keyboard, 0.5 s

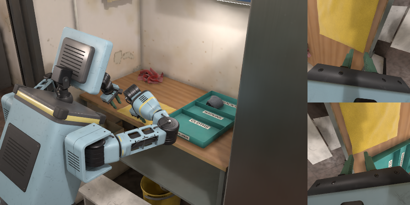R -41 916 1532, 31 89 34, 59 -45 67, 32. L -213 916 1685, 30 89 34, -59 45 -67, 31. Base. Camera 969, 0 47 88, 100 0 0

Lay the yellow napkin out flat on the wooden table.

R> d11 r24 w14 k13 j11 z3 L> d12 r23 w13 k13 j11 z4
